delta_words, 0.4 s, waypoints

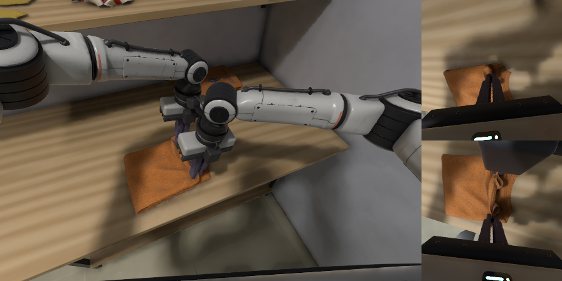R -44 471 252, -24 97 -4, 88 24 40, 6. L -103 471 370, -23 97 -8, 88 24 40, 6. Base. Head -3 52. Camera 1295, 0 78 62, 100 0 0

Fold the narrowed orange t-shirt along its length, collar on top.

R right 3 down 4 tipright 1 open 16 L right 3 down 4 away 1 tipright 2 open 16 B500500500
